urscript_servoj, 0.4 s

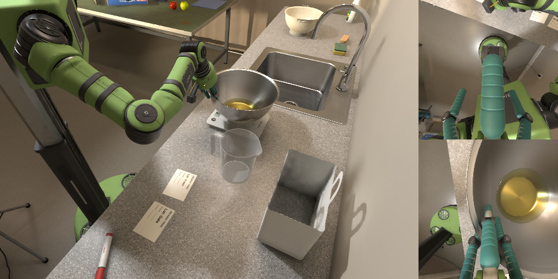R joints 53 44 -56 110 58 -80 -19, 529 -147 124, 36 23 -90, 90 -33 28, 24. L joints 123 3 -75 83 -57 108 -90, 347 -57 449, 0 0 -100, 0 -100 0, 102. Torso joints 856. Camera 274 -881 673, 22 67 -71, 95 -31 0
servoj([0.9257, 0.7760, -0.9808, 1.9119, 1.0116, -1.3882, -0.3230]) # right
rq_move(194) # right
servoj([2.1495, 0.0567, -1.3032, 1.4447, -1.0029, 1.8931, -1.5761]) # left
rq_move(0) # left
set_torso([0.856])

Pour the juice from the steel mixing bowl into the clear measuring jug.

servoj([0.9389, 0.7735, -0.9801, 1.9493, 0.9805, -1.4243, -0.2644]) # right
rq_move(254) # right
servoj([2.1501, 0.0595, -1.3018, 1.4515, -1.0011, 1.8917, -1.5716]) # left
